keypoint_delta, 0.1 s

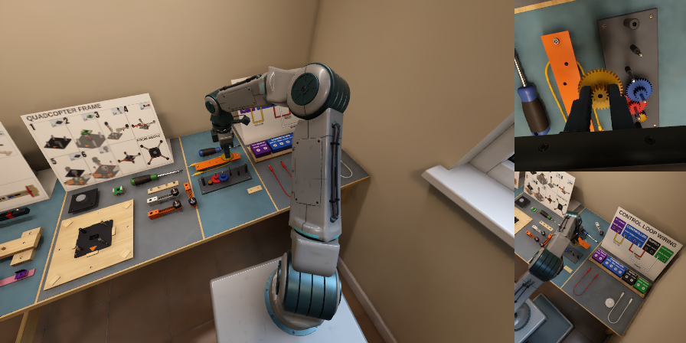R -124 545 583, 0 100 0, 30 0 -96, 18. Base. Camera 643, 0 75 66, 100 0 0

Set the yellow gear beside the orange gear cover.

R466516531504499484494499519 B500500500
